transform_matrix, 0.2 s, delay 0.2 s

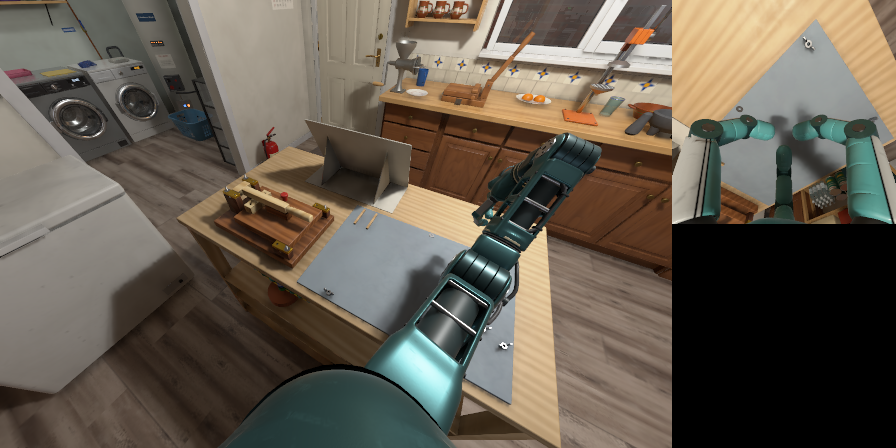R 541 -392 173, -1 1 -100, -98 21 1, 23, tips 0 -20 137, 17 10 136, -17 10 137. Base. Head 2 46. Camera 111 3 603, 69 2 -72, 3 -100 0
matrix: -0.213 -0.977 -0.007 0.541 -0.977 0.213 0.008 -0.392 -0.007 0.008 -1.000 0.173; gripper: 0.023; thumb: 0.000 -0.020 0.137; index: 0.017 0.010 0.136; middle: -0.017 0.010 0.137
base: 0.000 0.000 0.000
head: 0.032 0.802

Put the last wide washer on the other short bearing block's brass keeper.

matrix: -0.175 -0.985 -0.002 0.617 -0.985 0.175 0.003 -0.336 -0.003 0.002 -1.000 0.132; thumb: 0.000 -0.021 0.137; middle: -0.017 0.010 0.136
